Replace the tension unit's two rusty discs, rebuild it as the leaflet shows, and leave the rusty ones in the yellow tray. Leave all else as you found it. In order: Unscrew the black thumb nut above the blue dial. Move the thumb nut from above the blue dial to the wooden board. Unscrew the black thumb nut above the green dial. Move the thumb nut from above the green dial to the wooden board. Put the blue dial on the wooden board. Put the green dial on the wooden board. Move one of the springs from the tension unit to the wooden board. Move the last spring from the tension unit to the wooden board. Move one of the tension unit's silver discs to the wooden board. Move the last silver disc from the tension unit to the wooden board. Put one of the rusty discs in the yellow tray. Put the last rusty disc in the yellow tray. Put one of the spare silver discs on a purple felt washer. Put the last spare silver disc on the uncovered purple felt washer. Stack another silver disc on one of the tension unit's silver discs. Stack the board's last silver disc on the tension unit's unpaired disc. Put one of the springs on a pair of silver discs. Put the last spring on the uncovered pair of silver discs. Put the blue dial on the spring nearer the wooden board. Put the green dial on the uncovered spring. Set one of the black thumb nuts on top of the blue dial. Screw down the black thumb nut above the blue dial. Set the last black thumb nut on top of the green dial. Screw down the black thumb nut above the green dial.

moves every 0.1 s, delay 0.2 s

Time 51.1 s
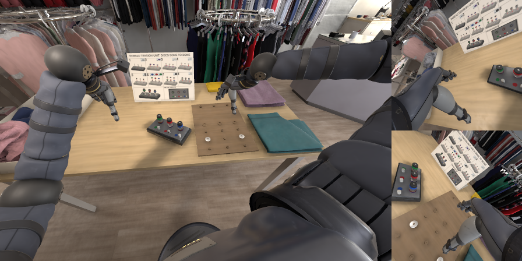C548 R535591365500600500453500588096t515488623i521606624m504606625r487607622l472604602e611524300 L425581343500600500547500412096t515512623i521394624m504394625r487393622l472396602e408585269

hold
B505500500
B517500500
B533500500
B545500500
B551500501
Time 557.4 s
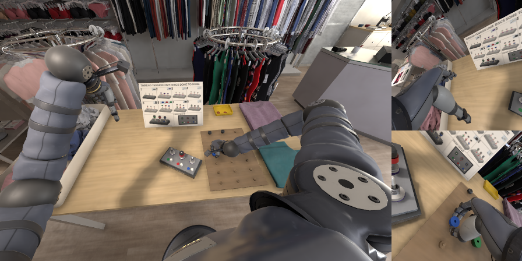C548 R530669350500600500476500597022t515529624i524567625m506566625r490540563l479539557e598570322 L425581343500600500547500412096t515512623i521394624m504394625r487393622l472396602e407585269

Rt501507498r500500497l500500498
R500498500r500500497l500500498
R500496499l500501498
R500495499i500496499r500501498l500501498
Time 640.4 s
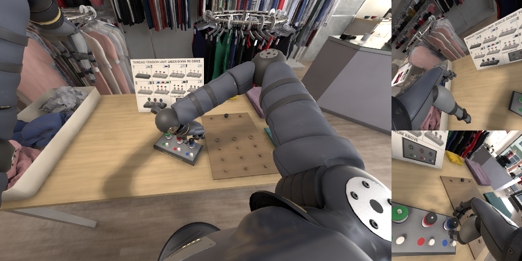C548 R497617336500600500566500575034t515522624i524571625m507571625r490541565l479540559e551542338 L425545343500600500547500412096t515512623i521394624m504394625r487393622l472396602e406553274

R500500500500456500500e533490495
R500500500500452500500e544494492
R500500500500450501500e552499487
R500499499500449501500e556501483
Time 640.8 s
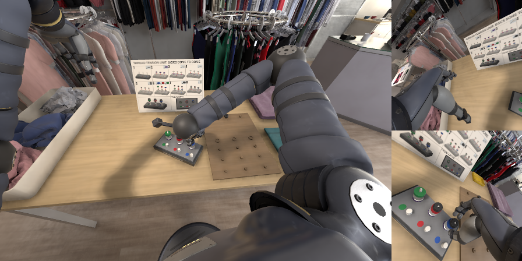C548 R497618336501600499514501599034t515522624i524571625m507571625r490540566l479539560e561540337 L425546343500600500547500412096t515512623i521394624m504394625r487393622l472396602e406553274

R501499499500449501500e555503479
R501499500500450501500e548503478
R500500501500455501500e533500481
R500500500500462501500e517490487
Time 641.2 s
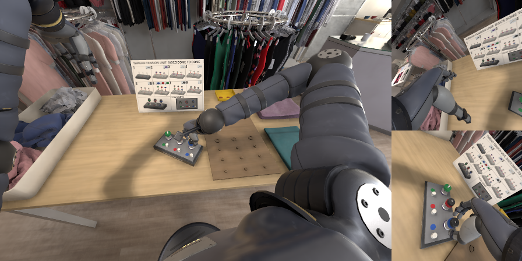C548 R497618335501600500440501580034t515522624i524571625m507571625r490540566l479539560e583540330 L425546343500600500547500412096t515512623i521394624m504394625r487393622l472396602e405554274

R500500500499466501500e505483492
R499499501500470501500e499484496
R499499502500474500500e499495499
R500499502500476500500e503509501
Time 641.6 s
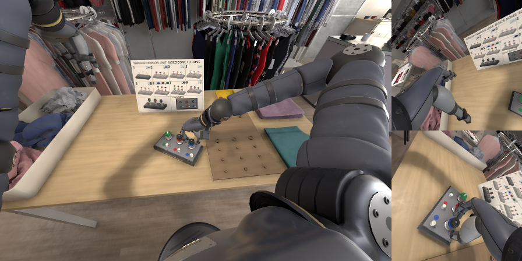C548 R497618335500600500406501534034t515522624i524571625m507571625r490540566l479539560e592536324 L425546343500600500547500412096t515512623i521394624m504394625r487393622l472396602e405553274

R500499501500476500500e506520502
R501500500500473500500e504528504
R501500499500467500500e499529507
R500500499500464501500
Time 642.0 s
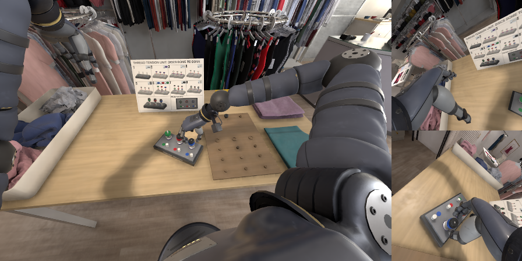C548 R497617336501600500400501497034t515522624i524571625m507571625r490540566l479539560e592538325 L425545343500600500547500412096t515512623i521394624m504394625r487393622l472396602e405553274

R499500499500459501500
R499500499500453500500
R499500500500449500500e461505519
R499500501500449500500e456501518
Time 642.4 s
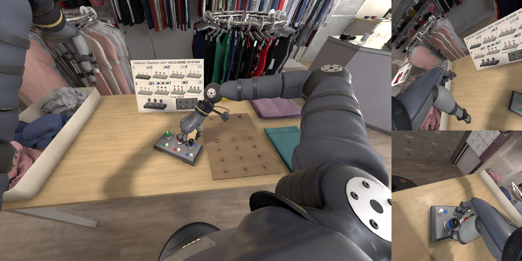C548 R497618336500600500418500442034t515522624i524571625m507571625r490540566l479539560e589548329 L425546343500600500547500412096t515512623i521394624m504394625r487393622l472396602e405554274

R499500500500449499500e455500515
R500500499501449499500e456500512
R500500500501449499500e457499509
R500501501501450499500e460497506
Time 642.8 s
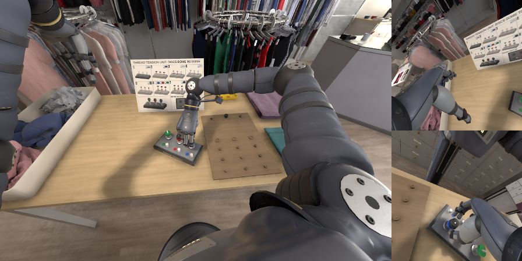C548 R497617335499600500483500402034t515522624i524571625m507571625r490540566l479539560e571549336 L425545343500600500547500412096t515512623i521394624m504394625r487393622l472396602e406553274

R500501501501452499500e464496504
R501500501501455499500e471495502
R501501501501464499500e480496500
R501501501501474499500e487498500
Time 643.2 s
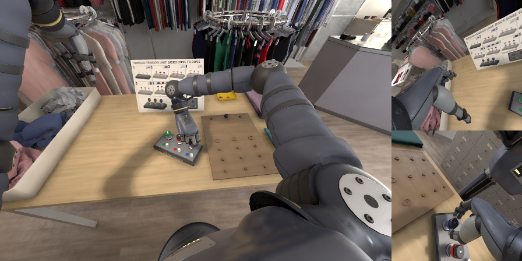C548 R497618335499600499554500416034t515522624i524571625m507571625r490540566l479539560e554550339 L425546343500600500547500412096t515512623i521394624m504394625r487393622l472396602e406554274

R501499500501486500500e493497500
hold
R500501500500499500500
Rt500502500i500499500m500498500
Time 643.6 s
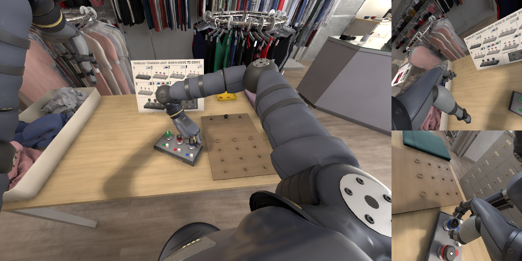C548 R497618336500600500578500438034t515522624i524571625m507571625r490540566l479539560e548548339 L425546343500600500547500412096t515512623i521394624m504394625r487393622l472396602e405553274

Rt500505500i500496500m500496500
hold
Rt500501500i500501500m499500500
Rt500506499i500498500m500497500r500500499l500501499
